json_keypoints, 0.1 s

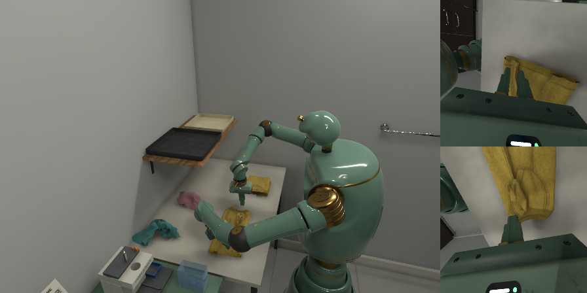R 445 -95 107, -9 1 -100, 100 0 -9, 0. L 445 156 48, -57 0 -82, 82 0 -57, 15. Base. Camera 170 1057 1010, 29 -85 -43, -95 -30 -3
{"right": {"points": [456.1, -95.3, 226.9, 434.8, -94.5, 108.4, 454.7, -94.6, 106.5]}, "left": {"points": [513.2, 155.6, 146.2, 459.5, 155.5, 37.5, 430.3, 155.5, 57.7]}, "base": [0.0, 0.0, 0.000]}

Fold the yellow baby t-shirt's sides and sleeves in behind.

{"right": {"points": [455.9, -94.9, 227.3, 434.6, -94.0, 108.8, 454.5, -94.1, 106.9]}, "left": {"points": [509.6, 157.9, 157.5, 460.1, 157.2, 46.4, 427.1, 156.5, 68.1]}, "base": [-0.2, 0.1, 0.000]}
